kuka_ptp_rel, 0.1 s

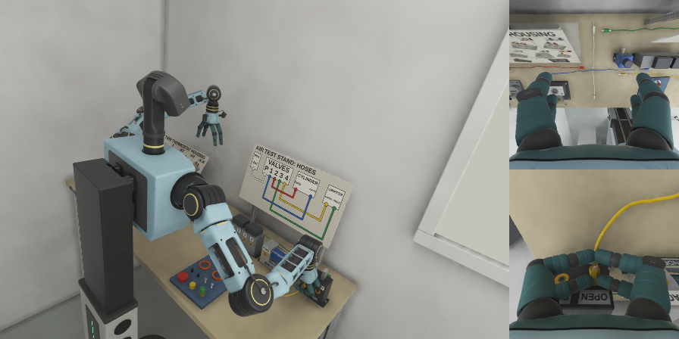R joints -10 51 7 103 -129 84 94, 411 -443 49, 17 0 -99, -3 100 -1, 0, tips 19 -5 108, 19 7 109, -19 10 108, -19 -9 106. L joints 105 46 -77 82 -82 115 -51, 503 261 406, 0 0 -100, 0 -100 0, 112, tips 19 66 131, 19 -66 131, -19 -66 131, -19 66 131. Torso joints 827. Base. Camera -400 -767 856, 72 57 -39, 66 -73 15

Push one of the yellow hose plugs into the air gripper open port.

R: PTP_REL {A1 -0.67, A2 -0.04, A3 0.39, A4 0.34, A5 -0.02, A6 -0.18, A7 0.02}
L: PTP_REL {A1 0.02, A2 0.10, A3 0.03, A4 0.17, A5 0.05, A6 0.02, A7 0.09}
